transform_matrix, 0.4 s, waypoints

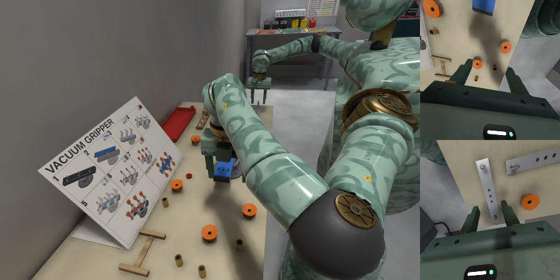R 483 -320 77, 1 0 -100, 98 21 1, 48. L 361 356 182, 0 -1 -100, -98 -22 0, 74. Base. Camera 187 734 566, 41 -72 -55, -89 -46 -7
right matrix: -0.213 0.977 0.006 0.483 0.977 0.213 0.000 -0.320 -0.002 0.005 -1.000 0.077; gripper: 0.048
left matrix: 0.215 -0.977 0.003 0.361 -0.977 -0.215 -0.008 0.356 0.008 -0.002 -1.000 0.182; gripper: 0.074
base: 0.000 0.000 0.000

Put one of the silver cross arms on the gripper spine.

right matrix: -0.213 0.977 -0.001 0.485 0.977 0.213 -0.007 -0.316 -0.007 -0.002 -1.000 0.014
left matrix: 0.215 -0.977 0.003 0.361 -0.977 -0.215 -0.007 0.356 0.008 -0.001 -1.000 0.182
